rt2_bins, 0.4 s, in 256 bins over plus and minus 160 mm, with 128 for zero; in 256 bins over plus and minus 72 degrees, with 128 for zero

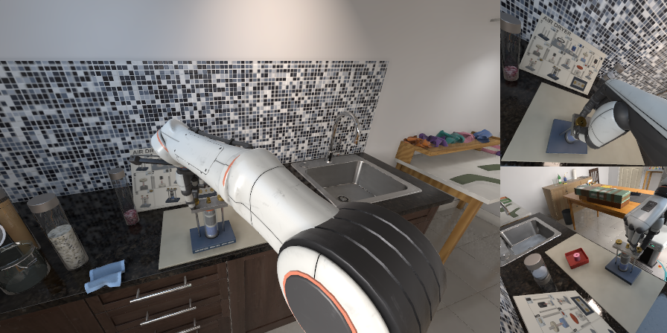R 630 192 196, 0 2 -100, 97 -24 0, 11, tips 22 45 176, 22 89 178, 10 64 89, -14 60 80, -31 60 72. Camera 31 137 618, 86 -20 -46, -23 -97 0

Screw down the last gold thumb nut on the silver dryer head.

0 128 128 127 128 128 71 255 128 128 128 128 128 128 128 128 128 128 128 128 128 128 128
